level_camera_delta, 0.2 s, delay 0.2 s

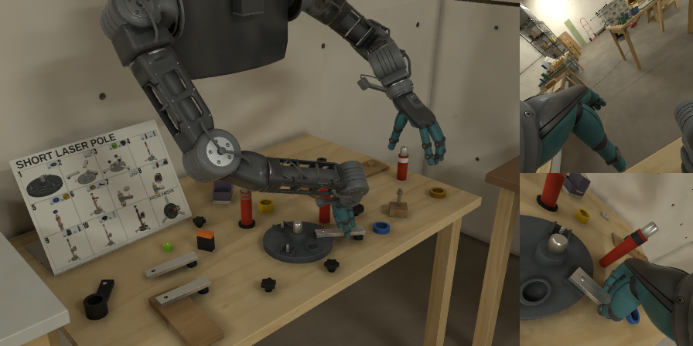R 207 771 1280, 19 98 1, -14 1 99, 22, tips 15 28 124, 21 65 125, 5 65 125, -12 62 121. L 345 524 1214, 0 100 0, -63 0 78, 96, tips 15 12 123, 21 -106 124, 4 -106 125, -13 -107 122. Base. Camera 805, -1 42 91, 100 2 0

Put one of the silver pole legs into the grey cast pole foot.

R500505501500500500485t504529489i499483494m500489495r500498500 L500500500
